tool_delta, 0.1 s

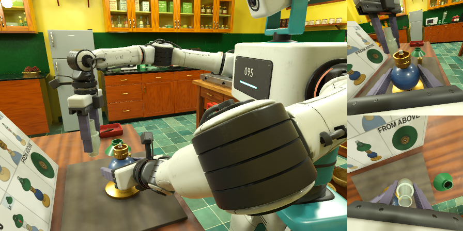R -259 306 652, 0 100 0, 9 0 100, 50. L -167 358 605, -57 34 75, 80 0 61, 85. Base. Camera 435, 0 31 95, 100 1 0

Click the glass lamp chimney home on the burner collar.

R484492467500500481488 L500500500500500500491 B500500500
